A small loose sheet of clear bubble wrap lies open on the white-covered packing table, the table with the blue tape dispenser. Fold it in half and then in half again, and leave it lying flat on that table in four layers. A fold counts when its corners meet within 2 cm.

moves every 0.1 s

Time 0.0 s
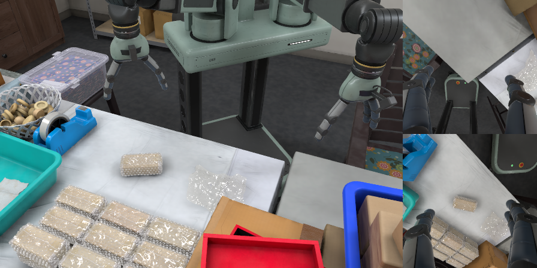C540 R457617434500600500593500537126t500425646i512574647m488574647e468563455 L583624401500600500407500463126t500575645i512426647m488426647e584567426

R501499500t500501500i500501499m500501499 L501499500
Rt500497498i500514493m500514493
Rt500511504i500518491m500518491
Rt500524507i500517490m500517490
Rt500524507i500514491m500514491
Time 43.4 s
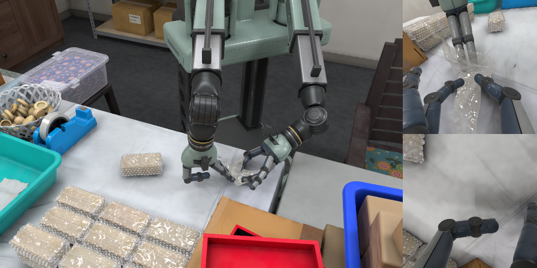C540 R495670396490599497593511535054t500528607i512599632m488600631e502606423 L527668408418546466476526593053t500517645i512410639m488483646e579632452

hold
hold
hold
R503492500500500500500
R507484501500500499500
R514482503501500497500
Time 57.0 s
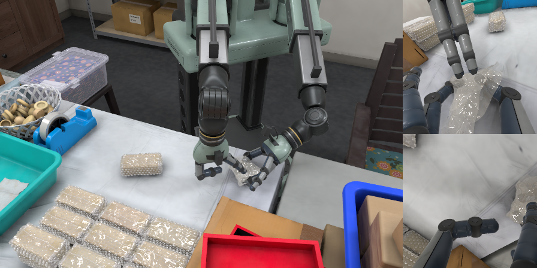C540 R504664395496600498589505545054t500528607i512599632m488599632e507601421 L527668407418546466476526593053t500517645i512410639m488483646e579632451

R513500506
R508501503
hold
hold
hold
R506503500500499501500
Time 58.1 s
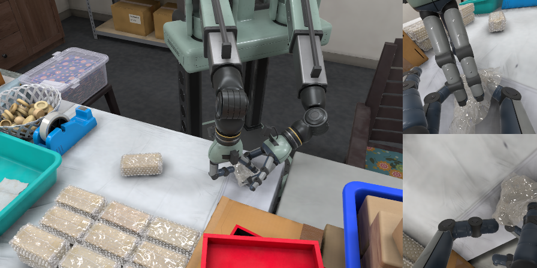C540 R513667398493600497587507548055t500528607i512600631m488599632e515603424 L527668407418546466476526593053t500517645i512410639m488483646e579632451

R511511501
R507510501499498501500
R504508500
R502505500
hold
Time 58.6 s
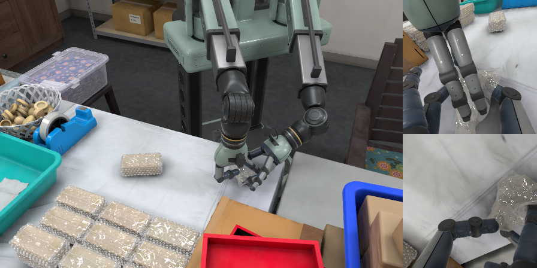C540 R516670398493600496586508551056t500528607i512600631m488601630e518606425 L527668407418546466476526593053t500517645i512410639m488483646e579632451

hold
R501504500 L500500499500500500500
R501505500 L500495499
L500491499
L500489499
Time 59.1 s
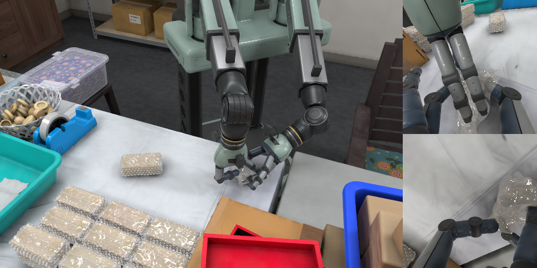C540 R516671398494600497586507551056t500528607i512601631m488602630e517606425 L527667407418546466476526593054t500518645i512410639m488483646e579631451

L500490500
hold
R500503500 L500496500
hold
hold
hold
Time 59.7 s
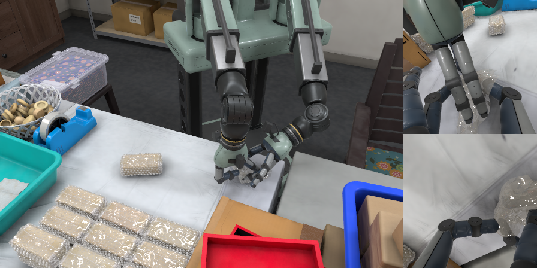C540 R516671398494600497586506551057t500528607i512602630m488602629e517606425 L527665407418546466476527593054t500518645i512410639m488484646e579629451

Lt500517500m500488500
Lt500523503m500482503
L500499500500500500500t500524502m500482503
Lt500523500m500482502
Lt500519498m500485499
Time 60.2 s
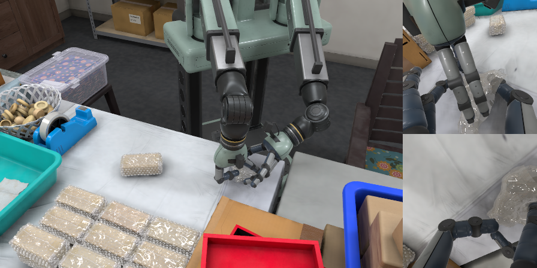C540 R516671398494600497586507551057t500528607i512601630m488603629e517607425 L527665407418546466476527593091t500544647i512410639m488462649e579629451

Lm500487498
Lm500487498
Lm500490498
Lm500494499
hold
hold
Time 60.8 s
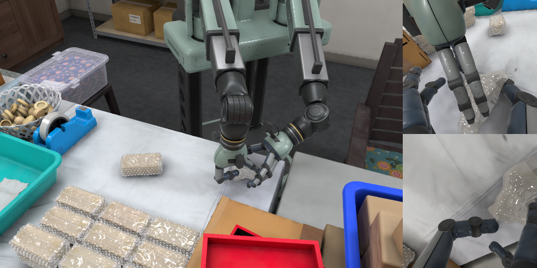C540 R516671398494600497585507551057t500528607i512601630m488603629e517607425 L527665407418546466476527593106t500552645i512410639m488446647e579629451

Lt500503500
Lt500502500
hold
L505500503t500501500
L515498506
L525496509
L531494510
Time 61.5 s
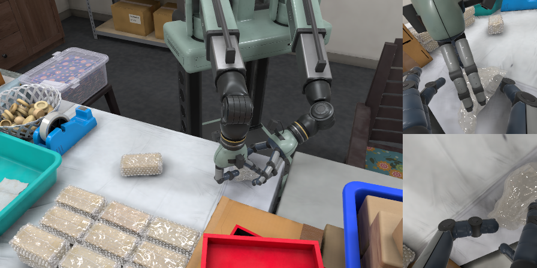C540 R516671398494600497586507551057t500528607i512601630m488603629e517607425 L532664409418546466476527593107t500553646i512410639m488446647e582629453

L535492511498501499500t500501500
L538490509496502498500
L540488509495503498500
L541487508495503497500
L535488506496503498500
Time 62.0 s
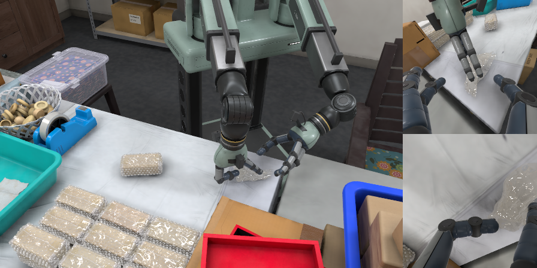C540 R516671398494600497586507551057t500528607i512601630m488603628e517607425 L547660412418546466479532592108t500553646i512410639m488446647e594625457

L523492504
hold
hold
hold
hold
Lt500487500m500518500
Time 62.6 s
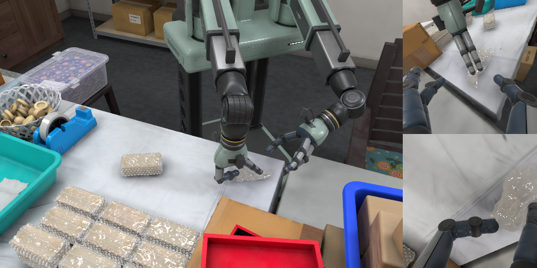C540 R516671398494600497586507551057t500528607i512601630m488603628e517607425 L551659413418546466481534592108t500553646i512410639m488446647e598624458

Lt500477501m500517501
Lt500477500m500513502
Lt500479499m500511502
Lt500481498m500512501
Lt500483498m500513500
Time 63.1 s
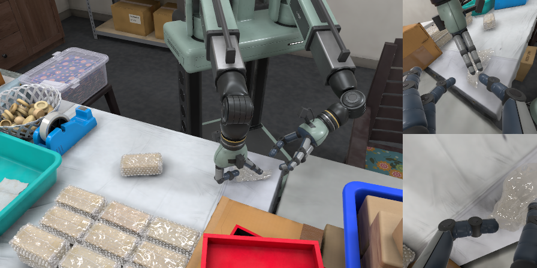C540 R516671398494600497586507551057t500528607i512601630m488603628e517607425 L551659413418546466481534592066t500522646i512410639m488468649e598624458

Lt500487499m500513499
Lt500494500m500513498
Lt500498501m500513498
Lm500511499
Lm500507499
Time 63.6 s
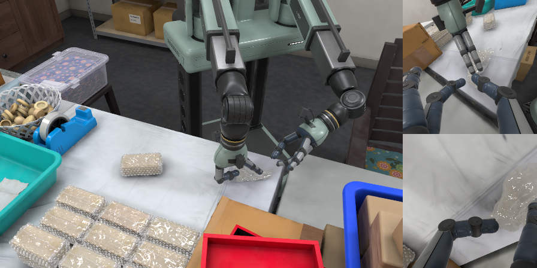C540 R516671398494600497586507551057t500528607i512601630m488603628e517607425 L551659413418546466481534592046t500511645i512410639m488486647e598624458

hold
hold
L494506497494499498500
L488512495489498497500
L486516495488497497500
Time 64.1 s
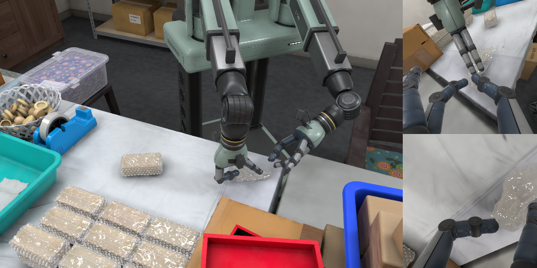C540 R516671398494600497586507551057t500528607i512601630m488603628e517607425 L549661412419545462481540589044t500511646i512410639m488490647e597625459

L490517496490497497500
L494517498
L497517499
L499516499499500500500
L500515500
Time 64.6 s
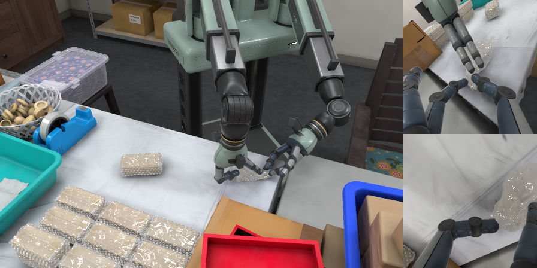C540 R516671398494600497586507551057t500528607i512601630m488603628e517607425 L546668411421544457480547586044t500511646i512410639m488490647e593632461

L500511500
hold
hold
hold
R499493500
R498484500499502502500
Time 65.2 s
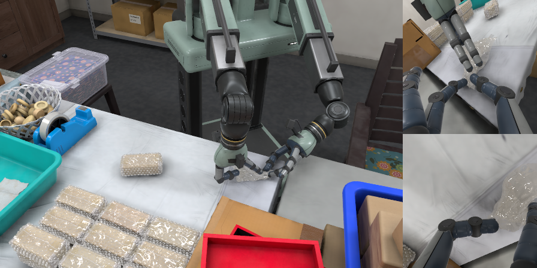C540 R516670398494600496586507551057t500528607i512601631m488603628e517606425 L546669412421543457479547586042t500508644i512410639m488489647e593634461

R497476500499503503500
R495473500499503503500
R490474499499503503500
R484477499498504503500
R478482498498504503500
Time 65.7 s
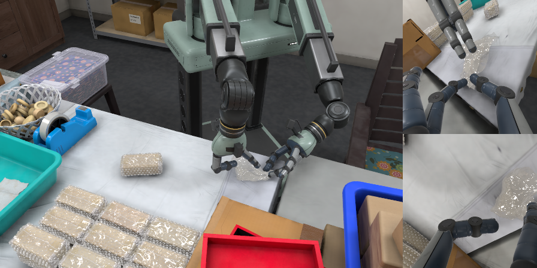C540 R513661398490599495587511547055t500528607i512600632m488600632e516599426 L546669412421543457479547586042t500508644i512410639m488489647e593634461

R474487498499504503500
R473493496499504503500
R475498496500504502500
R482501497
R490501498500502500500
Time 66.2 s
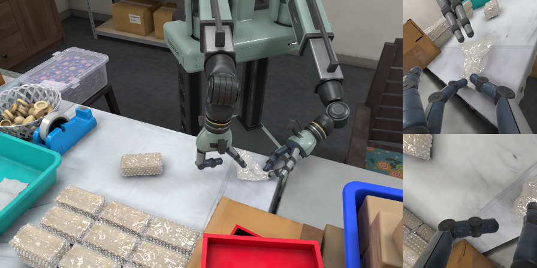C540 R503658397487599494589514542054t500528607i512600632m488600632e510597425 L546669412421543457479547586042t500508644i512410639m488489647e593633461

hold
hold
hold
hold
R507500502500498500500
R512502504500497500500
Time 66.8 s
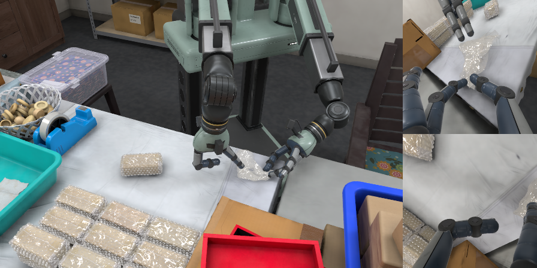C540 R502658397487599494590514542054t500528607i512600632m488600632e509597425 L546669412421543457479547586042t500508644i512410639m488489647e593633461

R512508504500497500500
R506514502
R502519500
R499520499
R497518499
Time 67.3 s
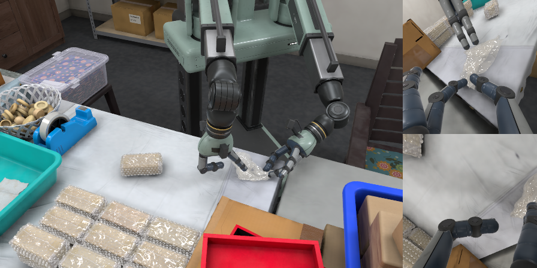C540 R504663398488599494589514544054t500528607i512600632m488600632e511601427 L546669412421543457479547586042t500508644i512410639m488489647e593633461

R494514498
R493511497
R492509497
R494506497
hold
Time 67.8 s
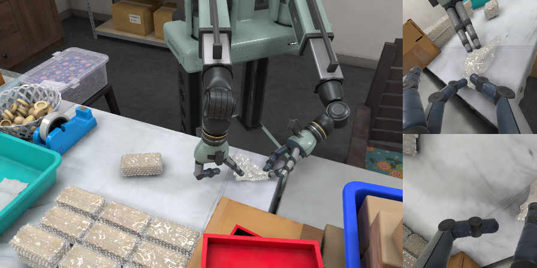C540 R502668397489599494589513544056t500528607i512601630m488601630e509604425 L546669412421543457479547586042t500508644i512410639m488489647e593634461

hold
hold
hold
R497501501500502502500
R494501502500505501500
R492502502500506502500
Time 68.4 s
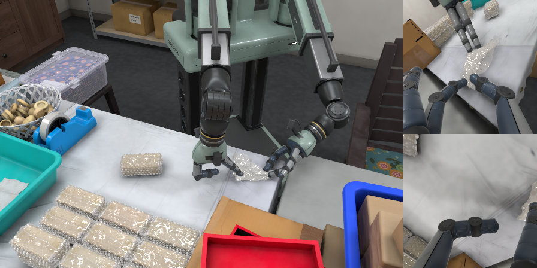C540 R501668398489599495590512543057t500528607i512602630m488602630e508605425 L546669412421543457479547586042t500508644i512410639m488489647e593634461

R492505501499505502500
R494510500
R496513500499502502500
R497512500
R498509500
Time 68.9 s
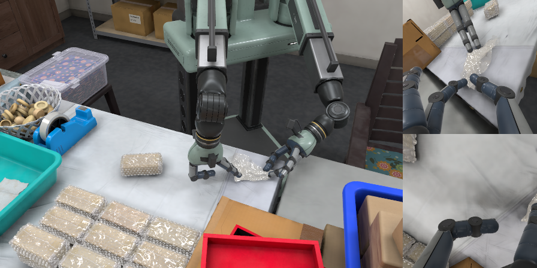C540 R499670398490599496592511538060t500528607i512604628m488606626e505606425 L546669412421543457479547586042t500508644i512410639m488489647e593634461

R500501500
R500492501t500500499
R501483505
R500477509499501504500
R500475516499502503500
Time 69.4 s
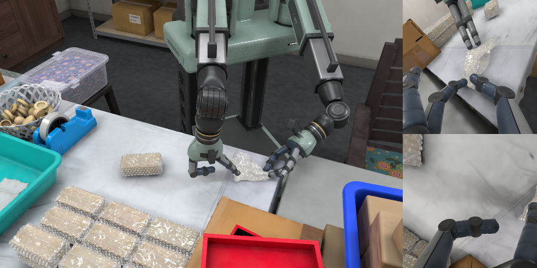C540 R499666399489599495592512538055t500528606i512600631m488601630e506603427 L546669412421543457479547586041t500508644i512410639m488489647e593634461

R500478522500504502500
R500486526500506501500
R499495526500507501500
R498505520500507501500
R497512513t500500501
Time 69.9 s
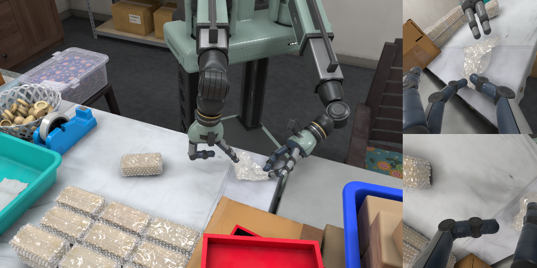C540 R498661409487599496594514531054t500528606i512600632m488600632e507599436 L546669412421543457479547586041t500508644i512410639m488489647e593633461

R496516506500503500500
R495518501
R494517499
R494516498
R495515498
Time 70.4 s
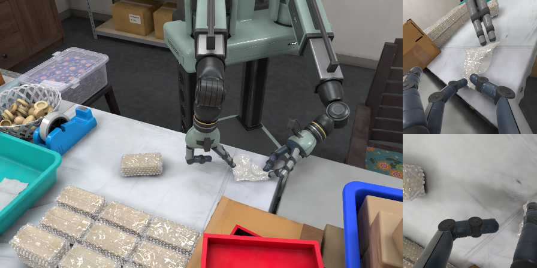C540 R496668410487599496595514528055t500528607i512600632m488600632e505604437 L546669412421543457479547586041t500508644i512410639m488489647e593633461

R497514498
R499510499
hold
hold
hold
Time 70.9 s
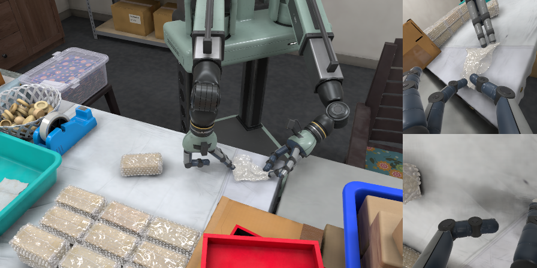C540 R495670410489599496595511528057t500528607i512601630m488603629e503606436 L546669412421543457479547586041t500508644i512410639m488489647e593634461

hold
R502494498500497503500
R504484495500494503500
R508481493500490503500
R511483492500488503500
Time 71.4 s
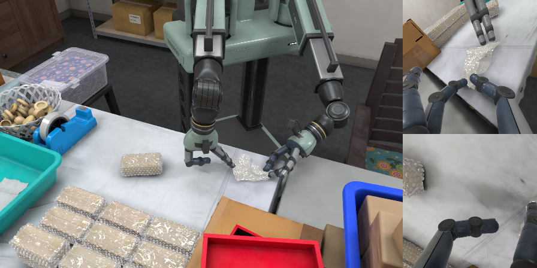C540 R496667409489599496594512533055t500528607i512600632m488600631e504604436 L546669412421543457479547586041t500508644i512410639m488489647e593634461

R511491492499489502500
R510499493499490501500
R505508495
R502514496
R499516497
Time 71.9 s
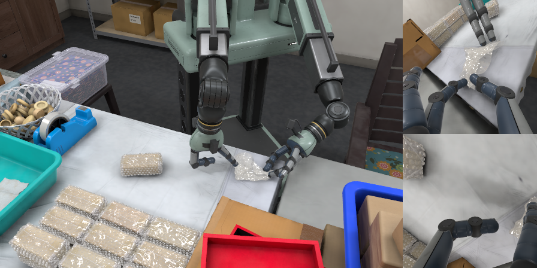C540 R499667406488599494589514544054t500528607i512600632m488600632e507604435 L546669412421543457479547586041t500508644i512410639m488489647e593633461

R499516498
R499512499
R500508499500500501500
hold
hold
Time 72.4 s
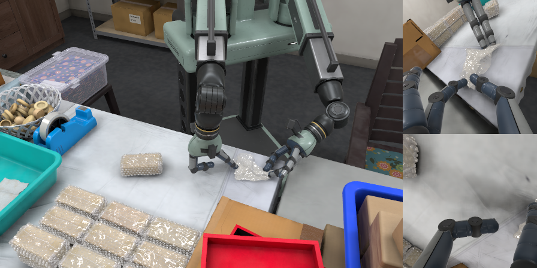C540 R499670406490599494589511544056t500528607i512601631m488603629e505606434 L546669412421544457479547586041t500508644i512410639m488489647e593634461

hold
R500494500500500502500
R500483499
R499475499
R498472498499500503500
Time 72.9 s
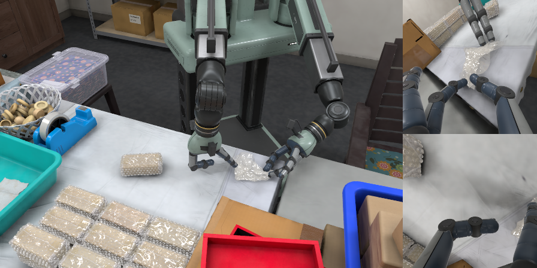C540 R499667406490599495589512545055t500528607i512600632m488600631e505603433 L546669412421543457479547586041t500508644i512410639m488489647e593634461

R493473494499502502500
R488476489499505502500
R482478484500508501500
R479481481500509501500
R483486484500507500500
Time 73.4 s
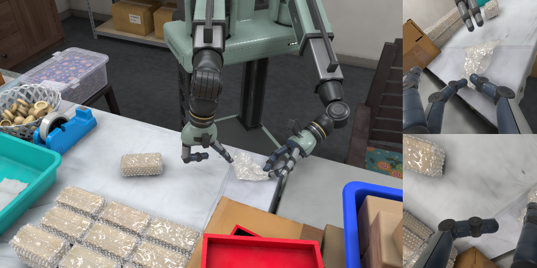C540 R493657401487599495591514538054t500528607i512600632m488600632e503596429 L546669412421543457479547586041t500508644i512410639m488489647e593633461

hold
R496497496500502500500
hold
hold
hold
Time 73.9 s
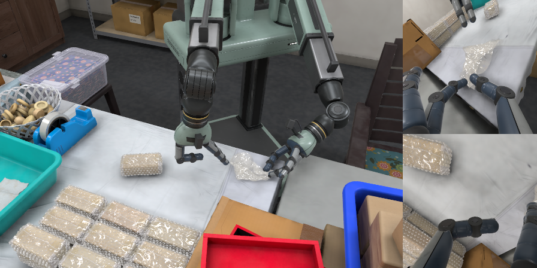C540 R491655399487599495593514535054t500528607i512600632m488600632e500594427 L546669412421543457479547586041t500508644i512410639m488489647e593633461

L501497499
L501490499
L501485499
R501499500 L501480499
L501477500
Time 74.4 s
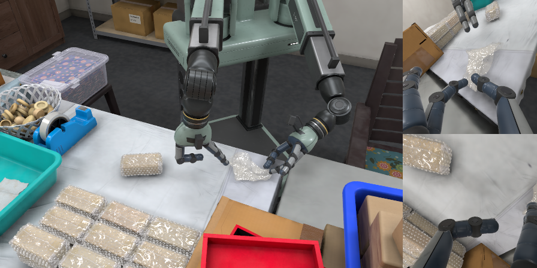C540 R491655399487599495593514535054t500528607i512600632m488600632e500594427 L546664411421544457480547586044t500511646i512410639m488490647e593630461

L502476501
L505477501
L506484502
hold
hold
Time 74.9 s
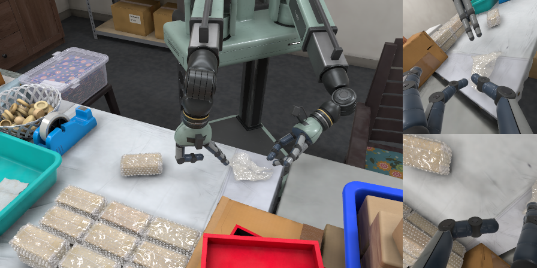C540 R491655399487599495593514535054t500528607i512600632m488600632e500594427 L548658412421544457480547586044t500511646i512410639m488490647e595624461

hold
L510491503
L519484505
L519485505
hold
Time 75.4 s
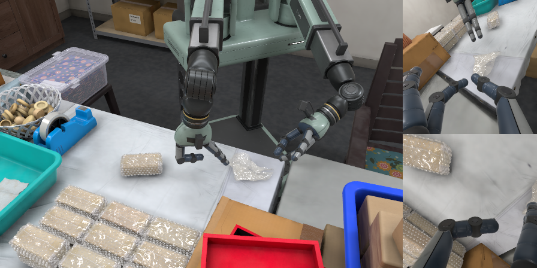C540 R491655399487599495593514535054t500528607i512600632m488600632e500594427 L553654413421544457479547586044t500511646i512410639m488490647e598621463

L505496501
hold
hold
hold
L512502504
L523504508
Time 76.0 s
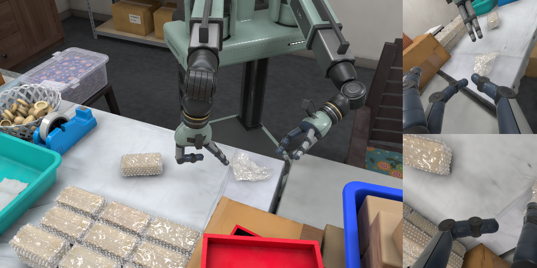C540 R491655399487599495593514535054t500528607i512600632m488600632e500594427 L554654413421544457480547586044t500511646i512410639m488490647e599620463

L532506512501499501500
L533506513
L525505510
hold
hold
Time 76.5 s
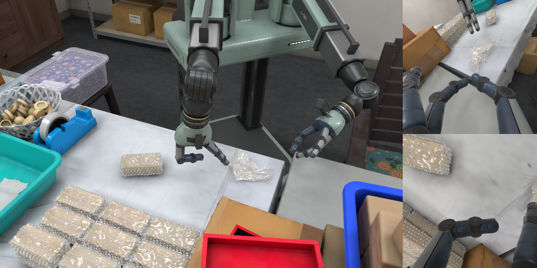C540 R491655399487599495593514535054t500528607i512600632m488600632e500594427 L565656417421544457478546586044t500511646i512410639m488490647e608622467

hold
hold
R512499501500493500500 L496505498
R523499502500486500500 L490510496
R532500503500480500500 L486514495499501499500
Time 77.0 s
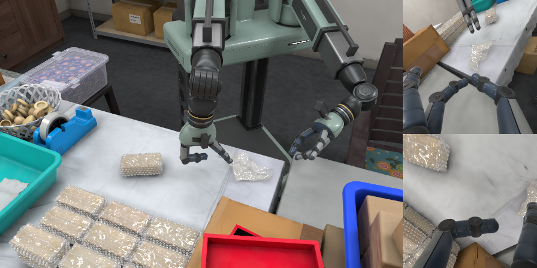C540 R495655399487599494589514543054t500528607i512600632m488600632e503594428 L563658416421544457479546586044t500511646i512410639m488490647e607624466

R535500504500478500500 L484515494
R536500504500477500500 L483516494
R534500504500478500500 L484516494
R525500503500484500500 L488511496
hold
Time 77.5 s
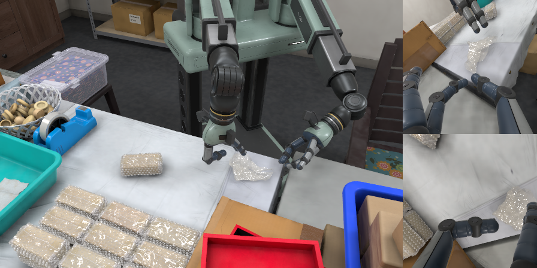C540 R508655401489599491574514566054t500528607i512600632m488600632e512594431 L557664414421544458480547586044t500511646i512410639m488490647e602629464

hold
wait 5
R500498500
hold
hold
hold
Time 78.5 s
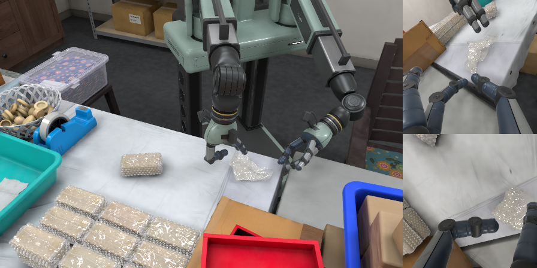C540 R508655401490599491573514567054t500528607i512600632m488600632e513594431 L557664414421544458480547586044t500511646i512410639m488490647e602629463

R505500496500491500500
R510500492500483500500
R515500488500476500500
R516500487500474500500
R517501486499473499500
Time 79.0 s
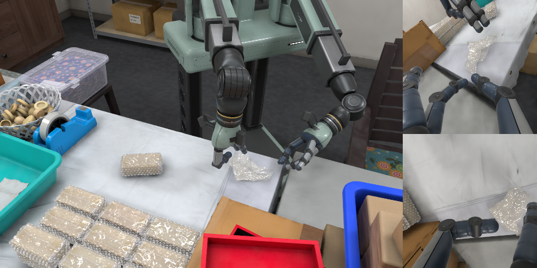C540 R513656397492599489554514583054t500528607i512600632m488600632e515594429 L557664414421544458480547586044t500511646i512410639m488490647e602629463

R516501487499474499500
R512500491499481500500
R507500495500490500500
R503499498
hold
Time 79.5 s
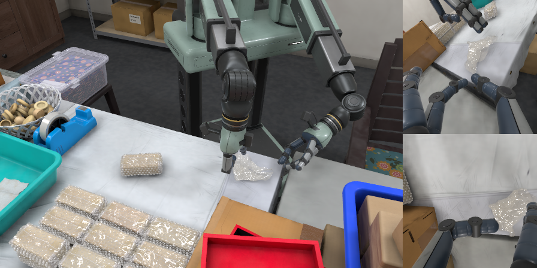C540 R516656394495599487536514592054t500528607i512600632m488600632e517595427 L557664414421544458480547586044t500511646i512410639m488490647e602629463

hold
R498498508500511500500 L512493504
R497497516500523500500 L523486509
R498497523500532500500 L532480512
R500497527500535500500 L533479513
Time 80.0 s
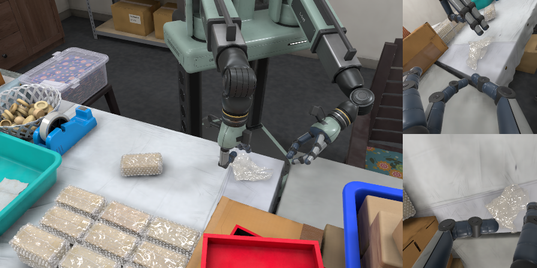C540 R516655399492599489557514581054t500528607i512600632m488600632e518594430 L564660417421544457480547586044t500511646i512410639m488490647e606626466

R504498530500536500500 L525484509
R508499532500536500500
R510499534500535500500
R510500533501533500500
R508500524501524500500
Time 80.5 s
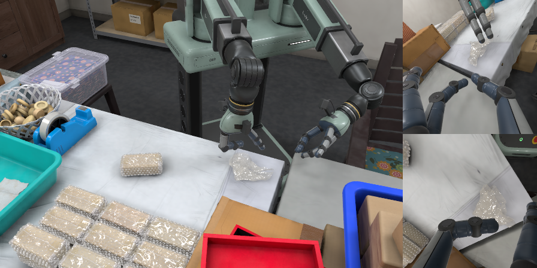C540 R518655412488599493588514545054t500528607i512600632m488600632e522594440 L569657418421544458480547586044t500511646i512410639m488490647e611623468

hold
hold
hold
hold
hold
R502499490500488500500
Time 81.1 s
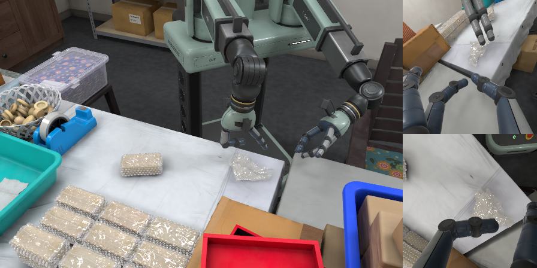C540 R519656414488599495591514538054t500528607i512600632m488600632e523594442 L569657418421544457480547586044t500511646i512410639m488490647e611623468

R503498481500476500500
R504498472499466500500
R505498470499462500500 L498500500
R505498469499461500500 L489500497
R506498470499460501500 L477500493
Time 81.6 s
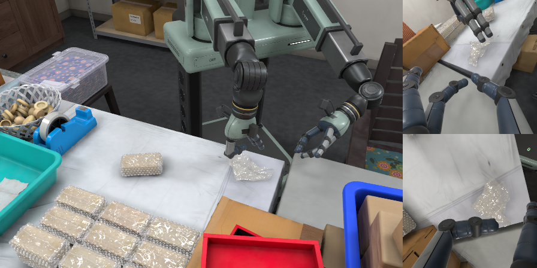C540 R521655404491599490568514572054t500528607i512600632m488600632e523594435 L568658418421544457480547586044t500511646i512410639m488490647e611623467

R509499475500460501500 L469500490
R513501481500460500500 L465500489501500501500
R517502486500461500500 L464500489
R518503489499461500500 L465501489
R519503490499463500500 L469505491
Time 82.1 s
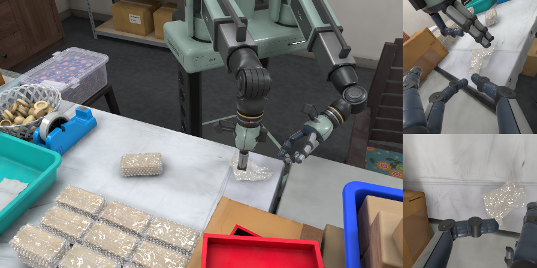C540 R526656396497599487520514597054t500528607i512600632m488600632e524595429 L554658414421544458480546587044t500511646i512410639m488490647e600624463

R515502493499473500500 L475510493
L484509496
R504500499500494500500
L497502499
L499500500
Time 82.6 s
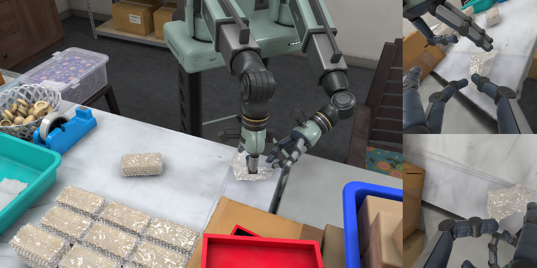C540 R530657394500599486497514599054t500528607i512600632m488600632e526595427 L548661412421544458479546587044t500511646i512410639m488490647e595626461

hold
hold
R498501499500501500500 L498506499500499499500
R496502498500503500500 L496512499499499499500
R494504498500504500500 L496517499
R493504498500505500500 L497518499
